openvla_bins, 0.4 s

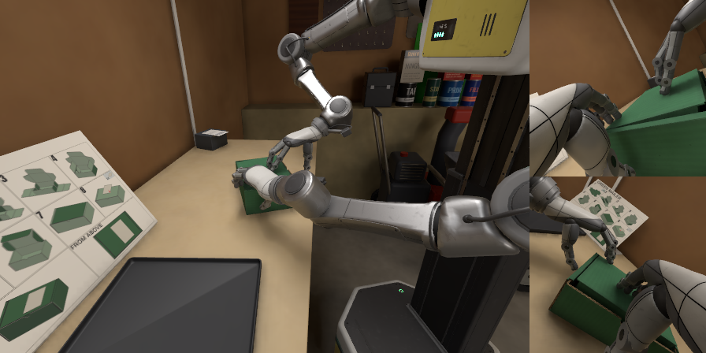R 79 -21 805, -23 90 36, -95 -13 -28, 104, tips 9 -10 133, 25 111 135, 7 112 135, -11 113 132. L -30 46 717, -27 49 83, 63 74 -23, 74, tips 11 -5 134, 25 -94 135, 6 -96 135, -11 -97 131. Camera 1263, -4 -90 -43

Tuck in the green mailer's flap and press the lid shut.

130 133 130 128 128 128 255 128 128 128 128 129 128 128 128 128 128 128 128 128 128 128 128 128 128 178 128 128 128 129 127 128 128 128 128 128 128 128
